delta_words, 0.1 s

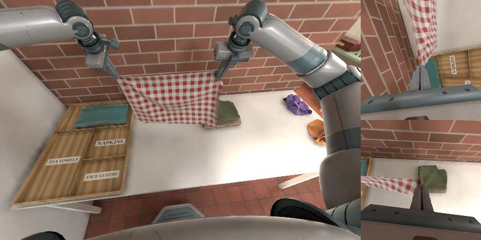R 188 345 559, -4 91 40, 100 4 2, 3. L -305 344 550, -4 91 41, 0 41 -91, 2. Base. Head -7 51. Camera 1576, 0 78 63, 100 0 0

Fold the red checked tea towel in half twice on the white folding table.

R right 2 down 32 near 32 tipnear 3 close 1 L right 3 down 32 near 33 tipnear 3 tipright 1 close 1
